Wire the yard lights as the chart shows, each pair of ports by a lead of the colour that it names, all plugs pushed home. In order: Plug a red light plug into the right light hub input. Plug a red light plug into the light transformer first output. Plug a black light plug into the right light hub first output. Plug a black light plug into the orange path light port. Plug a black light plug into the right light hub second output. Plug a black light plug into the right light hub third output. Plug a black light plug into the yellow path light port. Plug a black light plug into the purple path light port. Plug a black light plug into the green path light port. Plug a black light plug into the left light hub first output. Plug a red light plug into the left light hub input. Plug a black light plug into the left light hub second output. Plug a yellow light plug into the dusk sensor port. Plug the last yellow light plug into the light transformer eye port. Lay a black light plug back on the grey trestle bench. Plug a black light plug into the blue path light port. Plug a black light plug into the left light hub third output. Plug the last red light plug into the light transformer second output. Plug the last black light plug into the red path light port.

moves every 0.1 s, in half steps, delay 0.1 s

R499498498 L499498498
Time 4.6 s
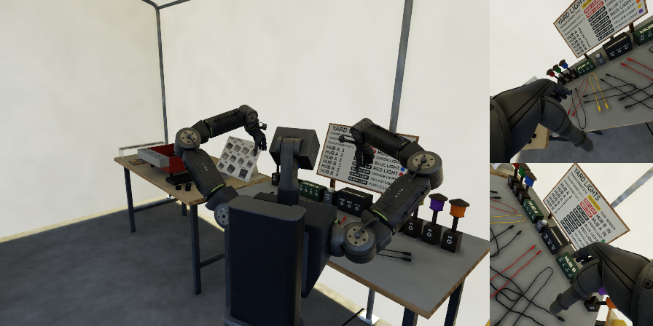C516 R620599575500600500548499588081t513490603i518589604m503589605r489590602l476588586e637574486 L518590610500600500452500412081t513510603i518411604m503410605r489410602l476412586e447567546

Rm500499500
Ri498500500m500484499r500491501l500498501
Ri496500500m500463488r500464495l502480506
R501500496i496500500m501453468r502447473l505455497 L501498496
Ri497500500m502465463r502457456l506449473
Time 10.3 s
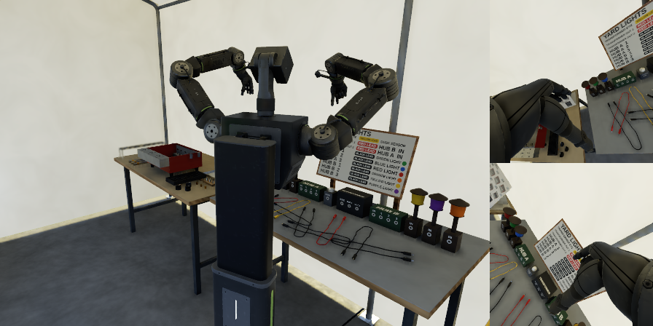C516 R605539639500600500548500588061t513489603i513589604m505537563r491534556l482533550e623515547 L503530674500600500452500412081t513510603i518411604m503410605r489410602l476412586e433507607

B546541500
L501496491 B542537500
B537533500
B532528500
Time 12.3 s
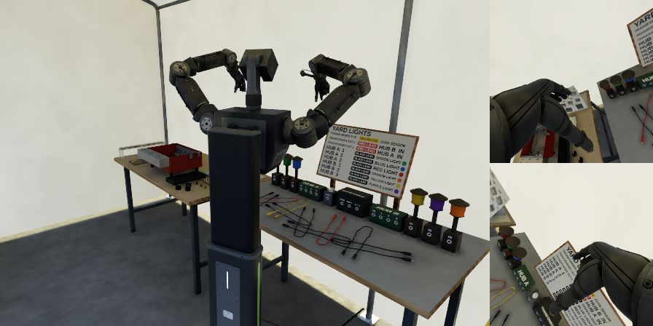C516 R596539677500600500548499588061t513489603i513589604m505537563r491534556l482533550e614515588 L494530712500600500452500412081t513510603i518411604m503410605r489410602l476412586e424507648

R508516485t500501500i500499500e509502482
R514528472504500505500t500507502i500494502m500500499r500500499l500500499e516500465
R520538462504500507500t500502501i500498501r500500499l500499500e519500454
R520552452505502509500r501500500e523502440
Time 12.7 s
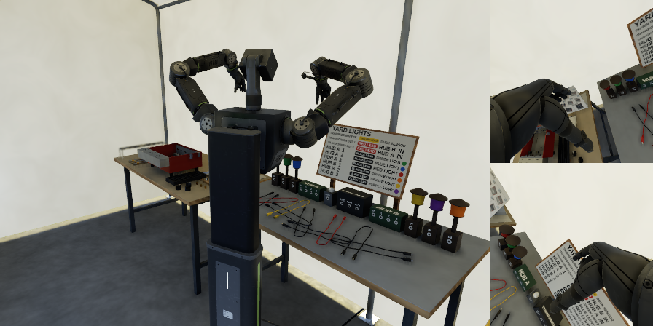C516 R597542675499600502548499588056t513493604i513586605m505537562r491534555l482533550e615515586 L494530712500600500452500412081t513510603i518411604m503410605r489410602l476412586e424507648

R520564445505502509500t499500500i499500500r500500501e530512436
R521568441506502511500t500501500i500499500m500500501e536526434
R522568438506502511500t500502500i500498500
R526568437506504513500t500508502i500493502m501500500r500500499l500501499
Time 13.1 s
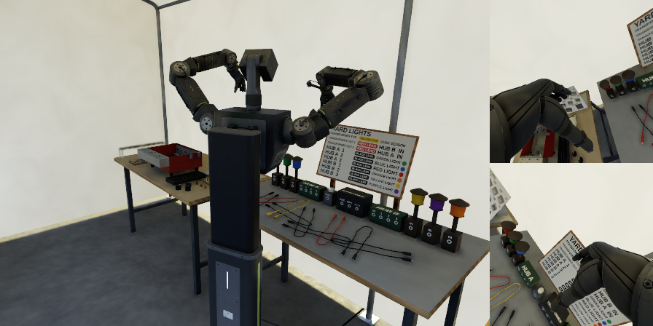C516 R601553666493600505549499587055t512493604i513585605m505537562r492534556l482532550e620517574 L494530712500600500452500412081t513510603i518411604m503410605r489410602l476412586e424507648

R529570438506506513500t500502500i500498500l500501500
R529574440506506513500t500505501i500495501m500500499
R526576442506506511500t500498499i500501499m499500500
R522576445506506511500t500504501i500499500
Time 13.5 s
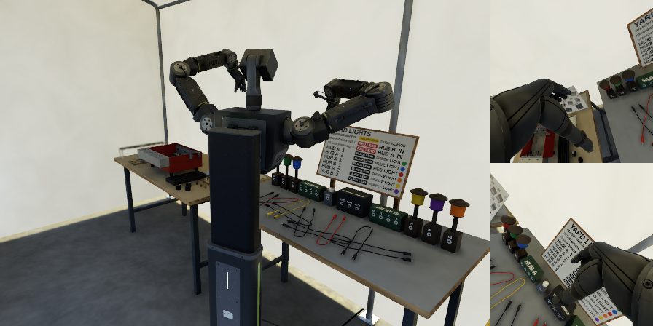C516 R606566656486599510552499585046t513498605i513577607m505537562r492534555l482533550e627526562 L494530712500600500452500412081t513510603i518411604m503410605r489410602l476412586e424507648

R519576448506508511500t501518501i501486501m500500498r500501498l500500498e517556440
R520576450506510511500t500502499i500504498m500500501r500500501l500499500
R519576448506510511500m500500501r500500501
R519578448508510512500t499493498i499513497
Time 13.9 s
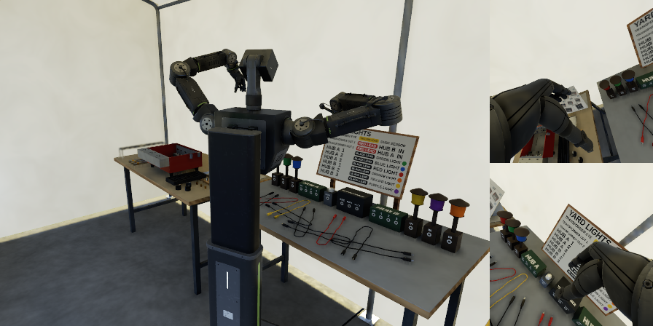C516 R610580647480597515556499583035t513506606i513570608m505537562r492534555l482533550e631537551 L494530712500600500452500412081t513510603i518411604m503410605r489410602l476412586e424507648

R520580450508512512500t500500499i500504498
R517584455508514512500t500504500i500501499
R516586459508514512500t501517500i500491501m500500498r500500498l501501498
R513588462510516512500t500502500i500506498m501500500r499500500l501501500
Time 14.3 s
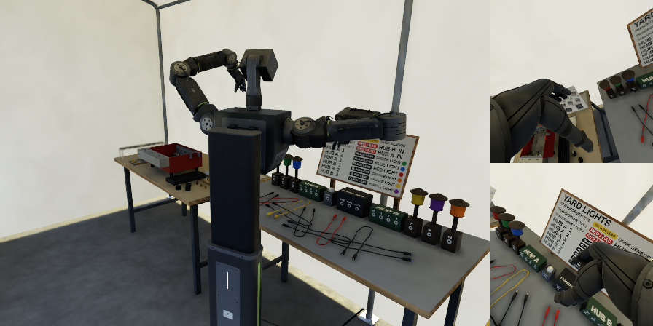C516 R613594639474594521562500578038t513505604i513574608m505537562r492534555l482532550e632550540 L494530712500600500452500412081t513510603i518411604m503410605r489410602l476412586e424507648

R510588465509516510500t500501500i500503498r500500501
R509590470509518510500i500503497m500500501r500500501l500500501
R507590470510522512500t500501500
R506588473512526511500i500495499
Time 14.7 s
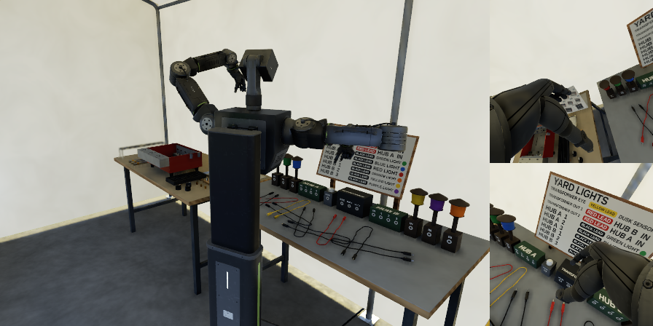C516 R615610634471591529570499571034t513508605i513573606m505537562r492534556l482533550e630559532 L494530712500600500452500412081t513510603i518411604m503410605r489410602l476412586e424507649

R502584474511530509500t500512499i500493500m500500499r500500499l500500499
R501578477511534507500t502527495i502478498m500500497r500500498l500500498
R500570479510536505500t500502500i500497500m500500501r500500501l500500501
R499562484510536505500i499502500m500500501r500500501l500500501e510512524 Le501500504
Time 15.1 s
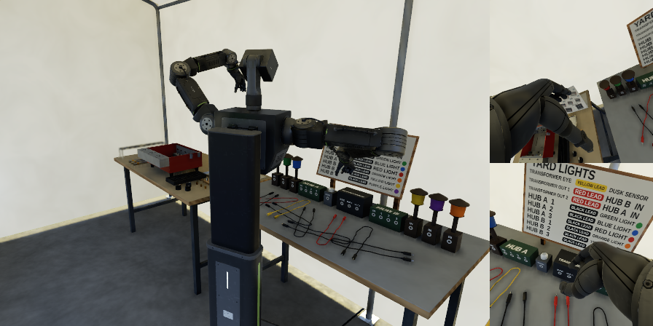C516 R616626630473587542584500555008t514526603i514558605m505537561r492534554l482533549e629562531 L494530712500600500452500412081t513510603i518411604m503410605r489410602l476412586e424507649

R500558485509536503500t499489502i498506501
R498556488508536504500
R497552490509536503500t500501500i500497500
R498548492509536503500t500501500e511528547
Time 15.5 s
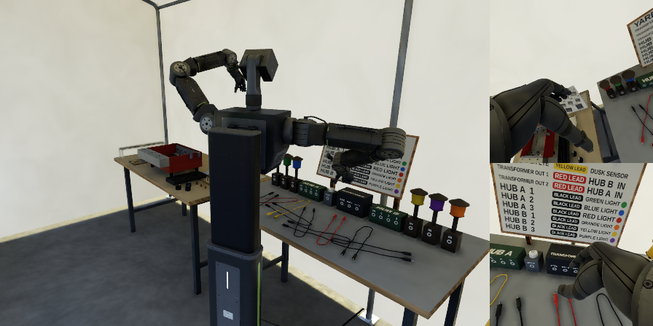C516 R617635628480584550592499538023t513515605i512564606m505537562r492534556l482533550e630564535 L494530712500600500452500412081t513510603i518411604m503410605r489410602l476412586e424507649

R498544492509536501500t500502500e508534546
R498540494507534502500e506536544
R497534497504528501500i500499500e504534541
R497528497504522501500t500501500e501530531
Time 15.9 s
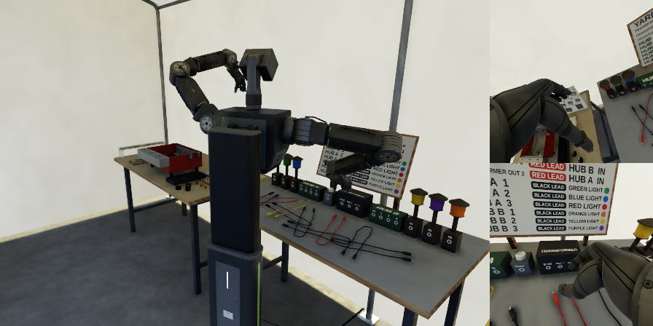C516 R617642628490581558598499518019t513517605i513562606m505537562r492534556l482533550e632569542 L494530712500600500452500412081t513510603i518411604m503410605r489410602l476412586e424507649

R497522497502516499500i500499500e500524521
R499512496502510499500
hold
hold
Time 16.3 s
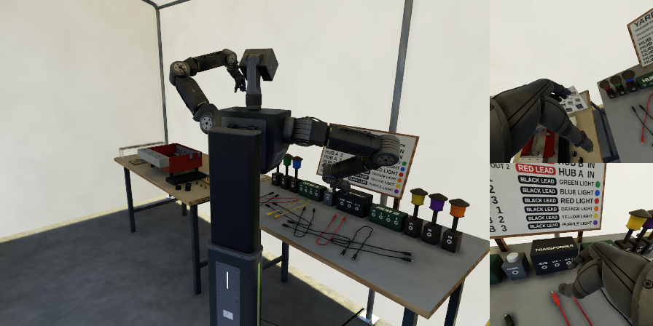C516 R617646628495580560600499509019t513518605i513561606m505537562r492534556l482533550e632574547 L494530712500600500452500412081t513510603i518411604m503410605r489410602l476412586e424507649

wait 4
R497498497
hold
hold
hold
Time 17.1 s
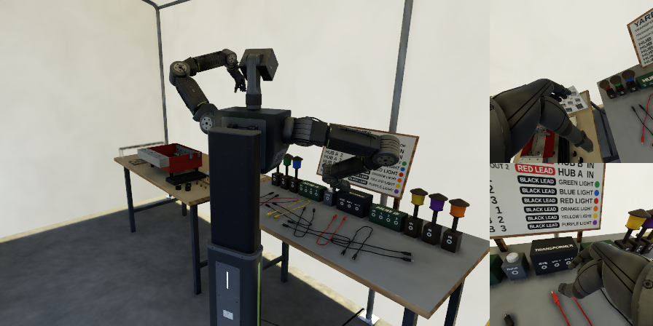C516 R617646627495580560600499509019t513518605i513561606m505537562r492534556l482533550e632574547 L494530712500600500452500412081t513510603i518411604m503410605r489410602l476412586e424507649

hold
Re496512489
Re491522478
Re487530471
Re487530471
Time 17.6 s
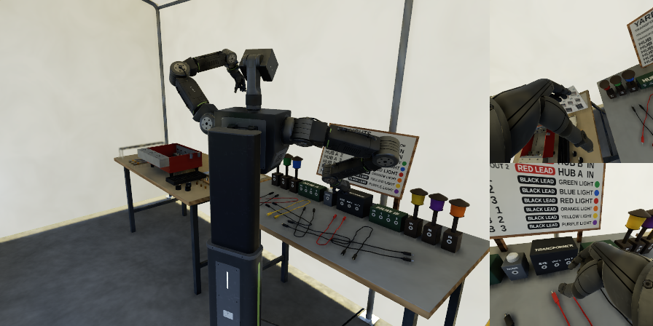C516 R616646628495580560600499509018t513518605i513561606m505537562r492534556l482533550e632576545 L494530712500600500452500412081t513510603i518411604m503410605r489410602l476412586e424507649

Re485530473
Re485530473
Re483532472
Re481534472
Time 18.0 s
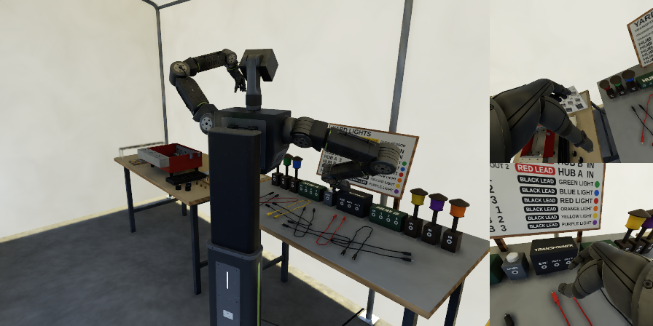C516 R616646627495580560600499509018t513518605i513561606m505537562r492534556l482533550e628582539 L494530712500600500452500412081t513510603i518411604m503410605r489410602l476412586e424507649

Re476536472
Re474540470
Re469544470
Re463550468
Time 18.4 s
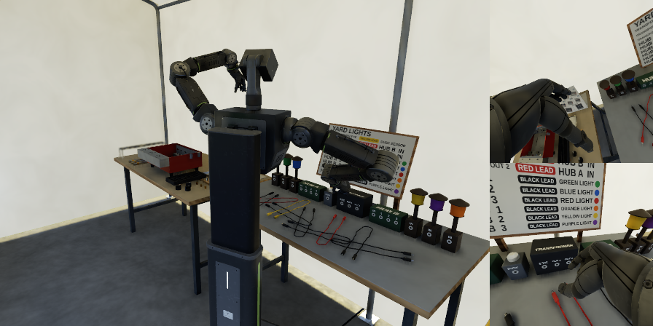C516 R616646627495580560600499509018t513518605i513561606m505537562r492534556l482533550e625587535 L494530712500600500452500412081t513510603i518411604m503410605r489410602l476412586e424507649

Re456556466
Re445564465
Re432574465
Re418580467
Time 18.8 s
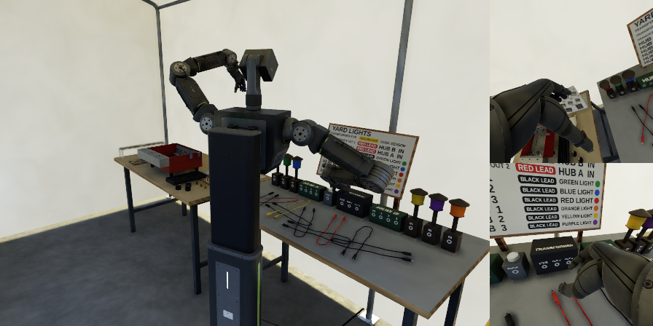C516 R616646627495580560600500509018t513518605i513561606m505537562r492534556l482533550e618596529 L494530712500600500452500412081t513510603i518411604m503410605r489410602l476412586e424507649

Re405588471
Re393590481
Re382590491
Re375586504
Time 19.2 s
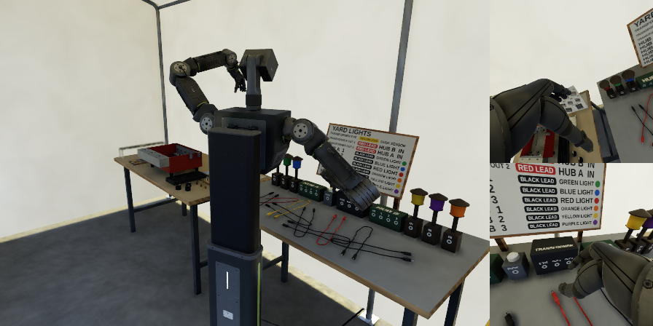C516 R616646627495580560600500509018t513518605i513561606m505537562r492534556l482533550e603610523 L494530712500600500452500412081t513510603i518411604m503410605r489410602l476412586e424507649

R500504500500504500500e394570515
R499508503500508500500e427548521
R500514506502512499500
R499522509502518499500
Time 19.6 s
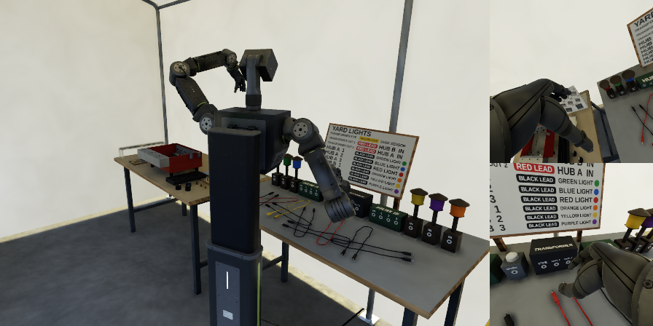C516 R617646628496580560600500507018t513518605i513561606m505537562r492534556l482533550e585622525 L494530712500600500452500412081t513510603i518411604m503410605r489410602l476412586e424507649

R499532509500522500500
R496538514500528500500
R497542516500532500500
R495542518500534500500
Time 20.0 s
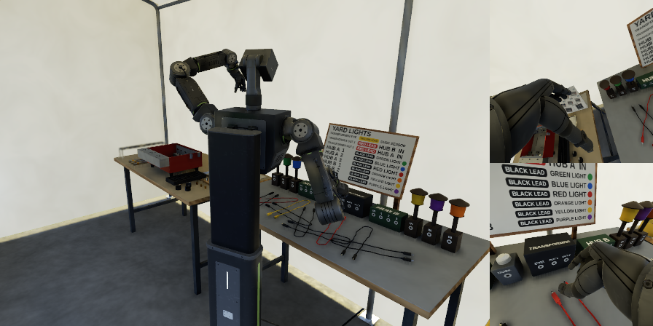C516 R617652630503580560600500495018t513518605i513561606m505537562r492534556l482533550e578628530 L494530712500600500452500412081t513510603i518411604m503410605r489410602l476412586e424507649

R495542518500534500500
R496544520500534500500
R498544520500534500500e458520559
R500544519499534498500e465516561
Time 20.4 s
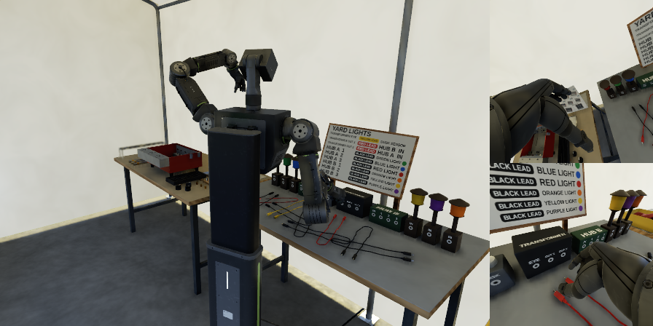C516 R617660634516580558596500472018t513518605i513561606m505537562r492534556l482533550e566634543 L494530712500600500452500412081t513510603i518411604m503410605r489410602l476412586e424507649

R499540517500532500500
R498536515500528500500
R498526513500522500500
R499520509500516500500
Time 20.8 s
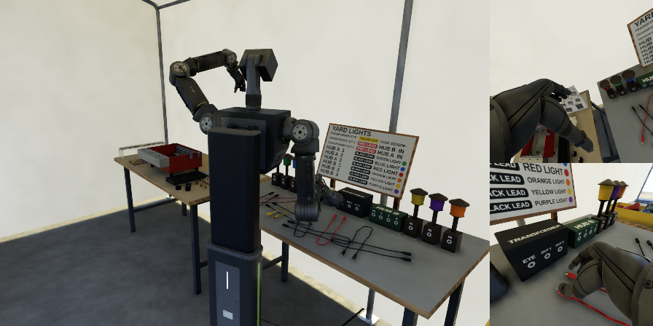C516 R617667637526580554590500457018t513518605i513561606m505537562r492534556l482533550e562636550 L494530712500600500452500412081t513510603i518411604m503410605r489410602l476412586e424507649

R499512504500510500500
hold
hold
hold
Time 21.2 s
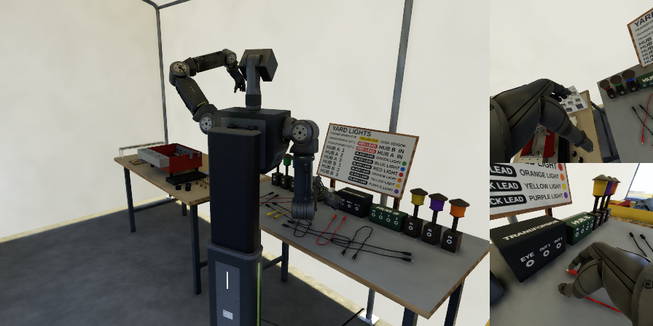C516 R617670638530580552587500450018t513518605i513561606m505537562r492534556l482533550e560636555 L494530712500600500452500412081t513510603i518411604m503410605r489410602l476412586e424507649

hold
hold
R501500497
R503500497
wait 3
R506500494
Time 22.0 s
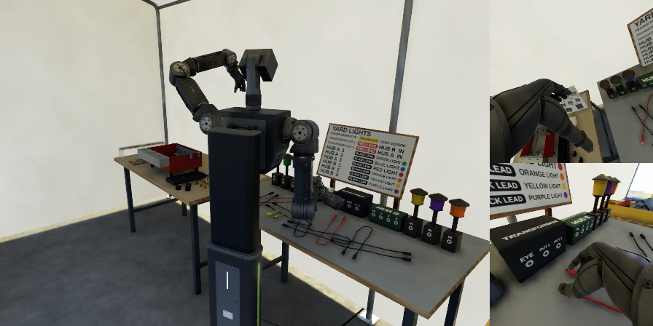C516 R617670638530580552587500450018t513518605i513561606m505537562r492534556l482533550e560636555 L494530712500600500452500412081t513510603i518411604m503410605r489410602l476412586e424507649

R513502489
R524504484
R534508481
R540518475
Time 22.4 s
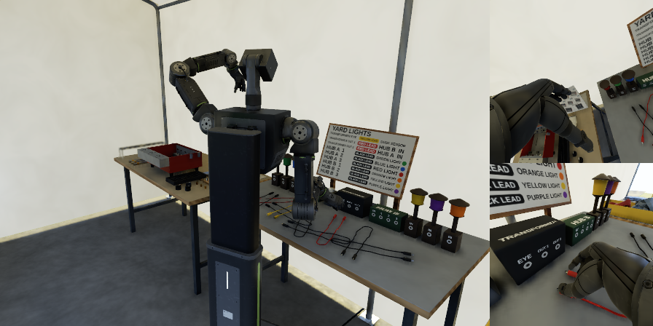C516 R619670637530580552587500450018t513518605i513561606m505537562r492534556l482533550e561636554 L494530712500600500452500412081t513510603i518411604m503410605r489410602l476412586e424507649

R542528472
R537534471
R524536478e520498485
R514532485e520498490
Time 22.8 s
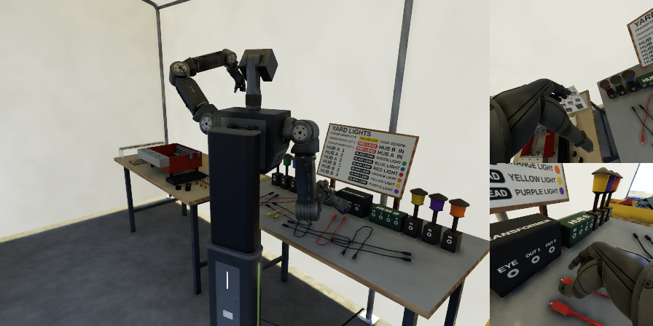C516 R626674633530580552587500450018t513518605i513561606m505537562r492534556l482533550e564636551 L494530712500600500452500412081t513510603i518411604m503410605r489410602l476412586e424507649

R508526491e521496493
R503516497
hold
hold
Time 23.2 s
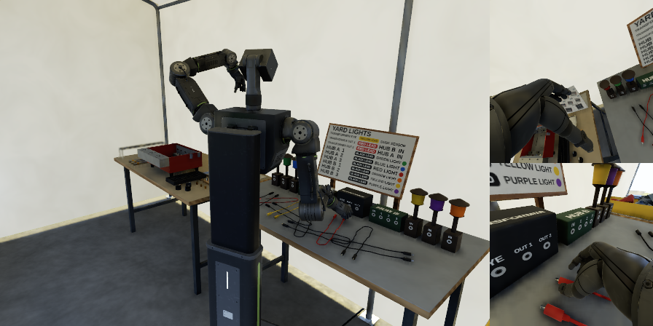C516 R628679631530580552587500450018t513518605i513561606m505537562r492534556l482533550e567635550 L494530712500600500452500412081t513510603i518411604m503410605r489410602l476412586e424507649

hold
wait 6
R499502496
R497506497499498498500e513498494
R497508497e520498491
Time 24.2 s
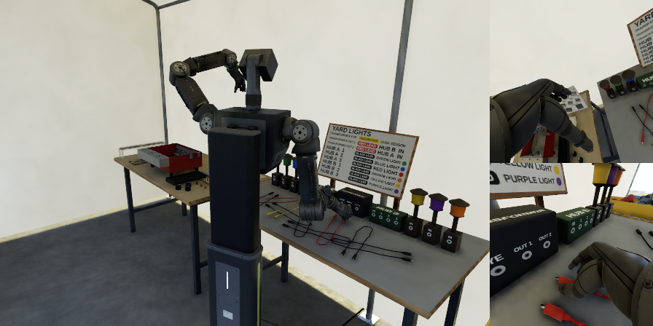C516 R628680631530580552587500450018t513518605i513561606m505537562r492534556l482533550e567635550 L494530712500600500452500412081t513510603i518411604m503410605r489410602l476412586e424507649

R499508496e523496493
R499506498e513498496
R497506499e506498500
R497506499
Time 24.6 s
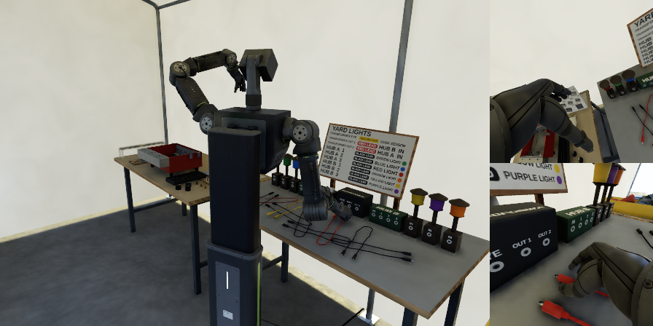C516 R627681631530580552587499451018t513518605i513561606m505537562r492534556l482533550e570634549 L494530712500600500452500412081t513510603i518411604m503410605r489410602l476412586e424507649

R497506497
R499506498
R499508498
R499508498
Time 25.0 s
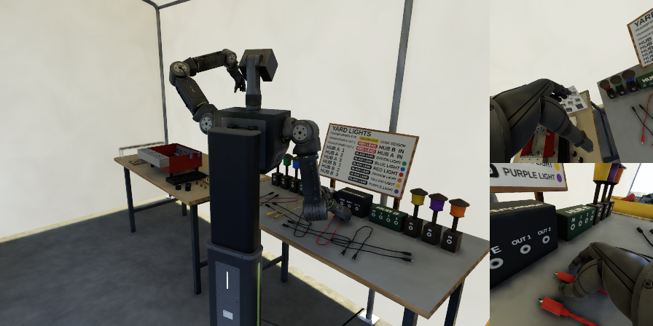C516 R627683631530580552587499451018t513518605i513561606m505537562r492534556l482533550e570634549 L494530712500600500452500412081t513510603i518411604m503410605r489410602l476412586e424507649

R499508498
R499508496
R499498498
Rt499500500
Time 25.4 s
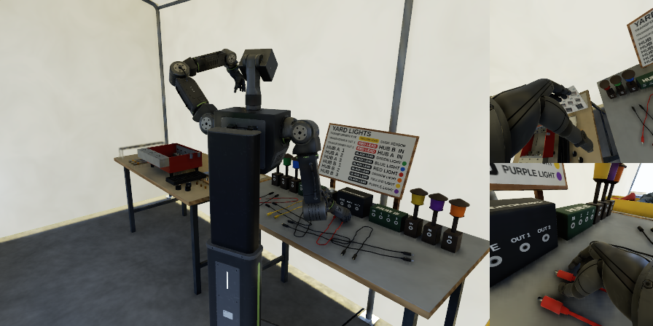C516 R627683631530580552587499451018t514518605i513561606m505537562r492534556l482533550e570634549 L494530712500600500452500412081t513510603i518411604m503410605r489410602l476412586e424507649

R502498499t498500500
Rt499500500
hold
hold
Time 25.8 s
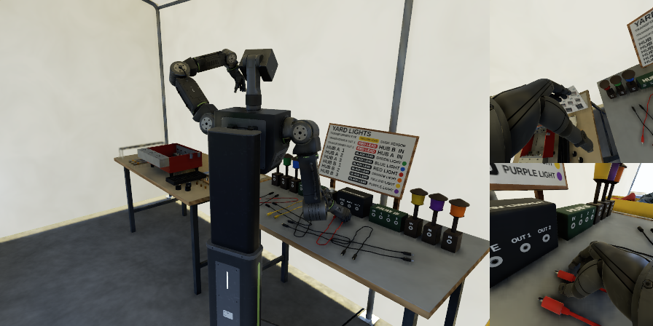C516 R627683631530580552587499451018t513518605i513561606m505537562r492534556l482533550e570635549 L494530712500600500452500412081t513510603i518411604m503410605r489410602l476412586e424507649

Rt500503500i500496500
Rt500505500i500494500
Ri500494500
Rt500505500i500494500
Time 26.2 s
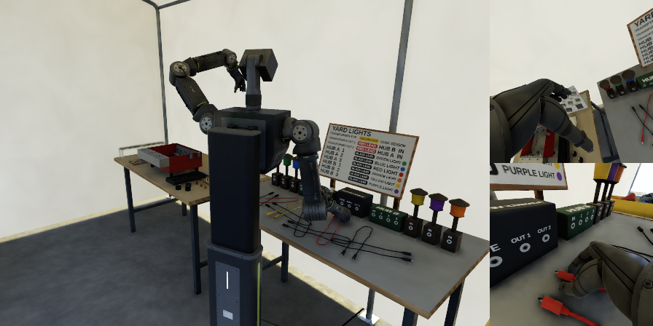C516 R627683631530580552587499451013t513521605i513557606m505537562r492534556l482533550e570634549 L494530712500600500452500412081t513510603i518411604m503410605r489410602l476412586e424507649

Rt499504500i500494500
Rt499504500i500494500
Rt500504500i501494500
Rt500505500i501493500
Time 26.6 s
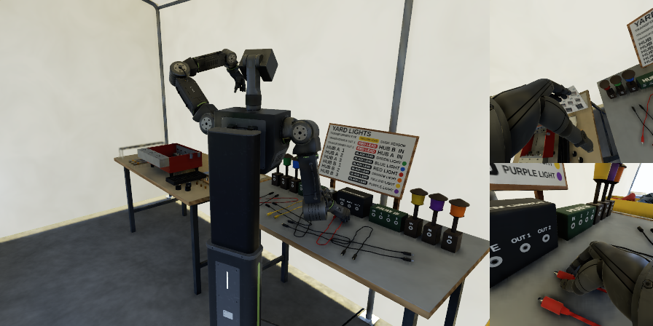C516 R627683631530580552587499451005t513526605i513550606m505537562r492534556l482533550e570634549 L494530712500600500452500412081t513510603i518411604m503410605r489410602l476412586e424507649

Rt500502499i501497499
Rt501517494i503482492m500500499r500500499l501500499
Rt504531484i507468480m500500497r500500497l501500498
R499500498t503529486i506472483
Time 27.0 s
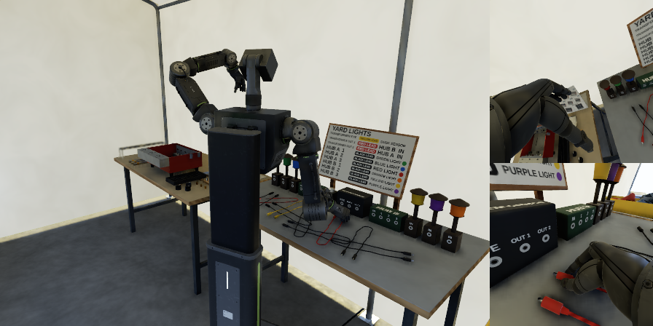C516 R627683631530580552587499451002t513527605i514546606m505537562r492534555l482533550e570634549 L494530712500600500452500412081t513510603i518411604m503410605r489410602l476412586e424507649

Rt502522491i504481490m500500497l501500498
Rm500500497r500500498l500500498
Rt502520492i504480490r500500498
Rm500500497r500500498l500500498
hold
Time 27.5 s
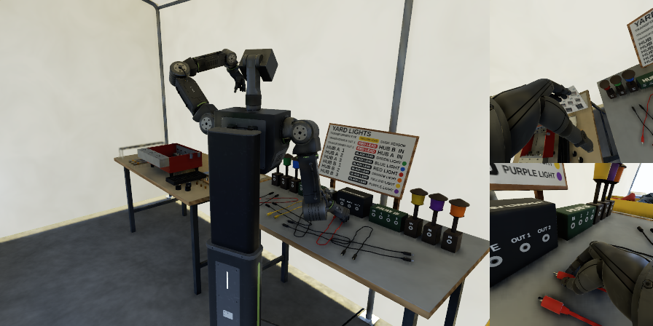C516 R627683631530580552587499451001t513528604i513547605m505537557r492534551l482533547e570634549 L494530712500600500452500412081t513510603i518411604m503410605r489410602l476412586e424507649

Rm500500498r500500498l500501498
Rm500500498r500500498
hold
R501498497m500501498r500501498l500501498
R503490497
R505480494
R507468489503502501500
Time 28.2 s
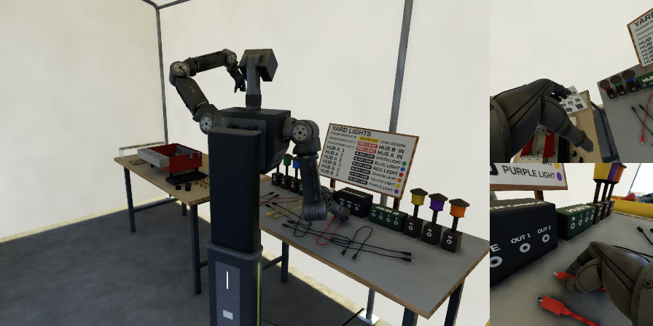C516 R627682631530580552587499451002t513528604i513547605m505538553r492534548l482535543e570634549 L494530712500600500452500412081t513510603i518411604m503410605r489410602l476412586e424507649

R512462484503504503500r500501499
R524466476504512507500
R534472468506522511500
R542480466508528512500
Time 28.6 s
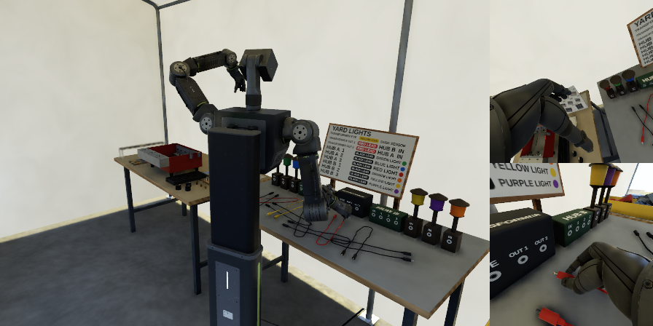C516 R629677629530580552586501448002t513528604i513547605m505538553r492535547l482535543e571634547 L494530712500600500452500412081t513510603i518411604m503410605r489410602l476412586e424507649

R545486465510530512500
R547492464510530512500
R549494462510528512500
R552496460512528511500
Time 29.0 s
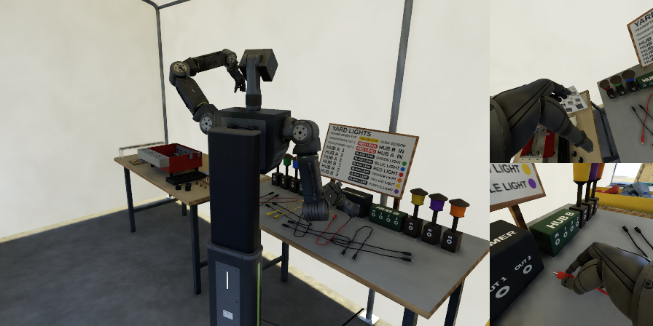C516 R637674623533579551575511435002t513528604i513547605m505538553r492535547l482535543e571634548 L494530712500600500452500412081t513510603i518411604m503410605r489410602l476412586e424507649

R559496460512526511500
R562498470509520508500e515500520
R559498481t503521491i504478489r499501500e519498521
R548498493t504524489i505476487
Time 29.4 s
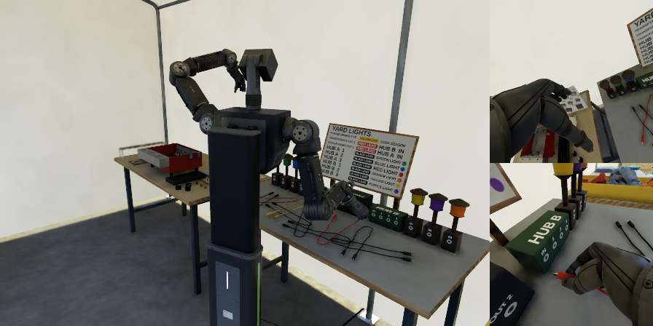C516 R647674617536578551563520425002t513528604i513547605m505538553r492535547l482535543e573634550 L494530712500600500452500412081t513510603i518411604m503410605r489410602l476412586e424507649

R537498499t505528487i506472484
R521498500t505529486i506472483
Ri506471483
Rt505530484i507471482
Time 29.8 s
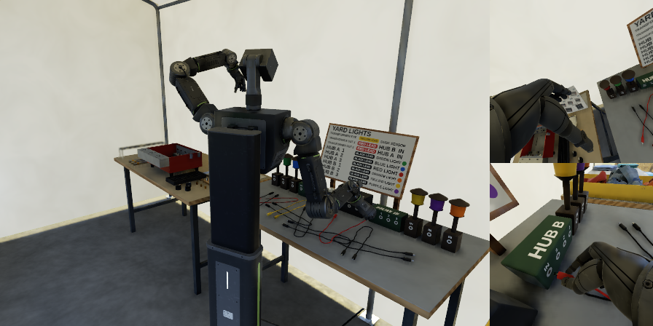C516 R654674616536578551562520424001t513529604i514547605m505538553r491536547l482535543e576634553 L494530712500600500452500412081t513510603i518411604m503410605r489410602l476412586e424507649

Rt505531484i507470482
Rt505531483i507470481
Rt505532483i507469480
Rt505532482i507468479
